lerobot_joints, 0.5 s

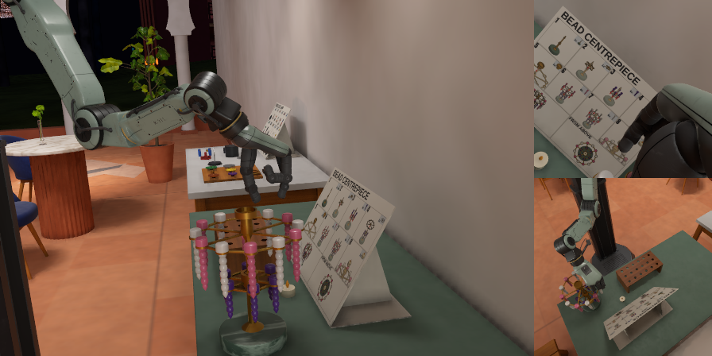R joints 44 26 84 30 -84 -49, 596 -342 297, 3 0 -100, 99 15 3, 23, tips 20 27 149, 20 86 151, 8 53 89, -13 48 80. Torso joints 819. Camera 400 -1418 594, 17 96 -23, 98 -19 -5
{"j1.pos": 44.1, "j2.pos": 25.7, "j3.pos": 84.0, "j4.pos": 29.7, "j5.pos": -84.5, "j6.pos": -48.9, "grip.pos": 20, "thumb_x.pos": 19.7, "thumb_y.pos": 26.8, "thumb_z.pos": 149.0, "index_x.pos": 20.1, "index_y.pos": 85.6, "index_z.pos": 150.5, "middle_x.pos": 8.2, "middle_y.pos": 52.6, "middle_z.pos": 89.3, "ring_x.pos": -13.2, "ring_y.pos": 48.4, "ring_z.pos": 79.6, "t1.pos": 819.2}

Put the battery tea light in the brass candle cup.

{"j1.pos": 34.8, "j2.pos": 19.9, "j3.pos": 92.3, "j4.pos": 16.3, "j5.pos": -77.2, "j6.pos": -24.8, "grip.pos": 26, "thumb_x.pos": 19.4, "thumb_y.pos": 22.8, "thumb_z.pos": 148.9, "index_x.pos": 19.1, "index_y.pos": 89.1, "index_z.pos": 150.2, "middle_x.pos": 8.2, "middle_y.pos": 52.8, "middle_z.pos": 89.4, "ring_x.pos": -13.2, "ring_y.pos": 48.3, "ring_z.pos": 79.4, "t1.pos": 819.2}
